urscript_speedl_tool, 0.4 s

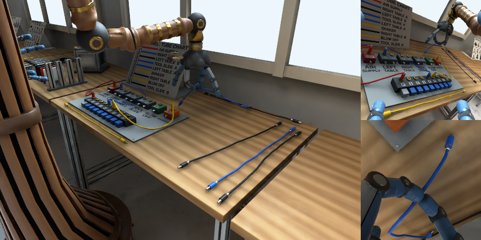R 64 384 1106, 0 100 0, 62 0 78, 0, tips 0 -8 164, 121 0 174, 0 9 164, -121 0 174. L -664 261 1173, 98 -1 19, 5 -95 -32, 195, tips 0 110 179, 110 0 179, 0 -109 179, -109 0 179. Camera 505, 0 44 90, 100 0 0

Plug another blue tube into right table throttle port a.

speedl(in_tool([0.000, 0.000, 0.000, 0.00, 0.00, 0.00]), a=5) # right
rq_move(254) # right
set_thumb([0.000, 0.000, 0.000]) # right
set_index([0.000, 0.000, 0.000]) # right
set_middle([0.000, 0.000, 0.000]) # right
set_ring([0.000, 0.000, 0.000]) # right
speedl(in_tool([0.000, 0.000, 0.000, 0.00, 0.00, 0.00]), a=5) # left
rq_move(0) # left
set_thumb([0.000, 0.000, 0.000]) # left
set_index([0.000, 0.000, 0.000]) # left
set_middle([0.000, 0.000, 0.000]) # left
set_ring([0.000, 0.000, 0.000]) # left
